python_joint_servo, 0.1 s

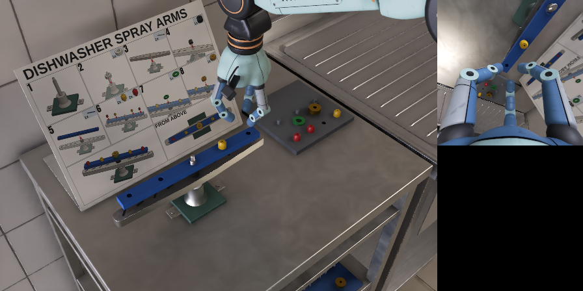R joints -22 26 79 -3 68 7, 511 206 171, 0 1 -100, 96 27 0, 30, tips 0 -23 147, 20 12 147, -20 12 147. Torso joints 280. Camera -117 537 775, 66 -29 -70, -42 -91 -2
arm.servo_j([-0.385, 0.459, 1.374, -0.048, 1.180, 0.122])
arm.gripper.move(0.030)
arm.move_thumb(0.000, -0.023, 0.147)
arm.move_index(0.020, 0.012, 0.147)
arm.move_middle(-0.020, 0.012, 0.147)
torso.move(0.280)

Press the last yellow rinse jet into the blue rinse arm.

arm.servo_j([-0.295, 0.442, 1.395, -0.043, 1.177, -0.031])
arm.gripper.move(0.031)
arm.move_thumb(0.000, -0.022, 0.146)
arm.move_index(0.020, 0.011, 0.146)
arm.move_middle(-0.021, 0.012, 0.147)
